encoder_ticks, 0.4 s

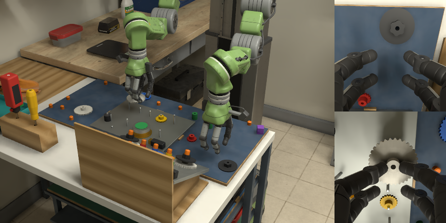R joints -22 5 39 67 123 144 -42, 504 -27 90, 0 0 -100, -99 -12 0, 13, tips 18 -10 146, 18 19 146, -18 22 147, -18 -22 147. L joints 16 28 6 74 127 139 -63, 566 334 71, -1 -1 -100, 99 12 -1, 33, tips 18 24 146, 18 -25 147, -18 -25 146, -18 25 146. Torso joints 805. Base. Camera 1470 883 793, -67 -54 -50, -63 78 -1
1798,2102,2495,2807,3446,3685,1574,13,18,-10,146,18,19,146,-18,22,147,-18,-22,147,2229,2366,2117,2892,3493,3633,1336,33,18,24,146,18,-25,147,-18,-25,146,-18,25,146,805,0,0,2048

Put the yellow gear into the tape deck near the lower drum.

1702,2199,2419,2767,3482,3642,1703,0,18,-4,144,18,11,144,-18,22,147,-18,-23,147,2264,2404,2079,2844,3559,3530,1371,33,18,25,146,18,-26,147,-18,-26,146,-18,26,147,805,0,0,2048
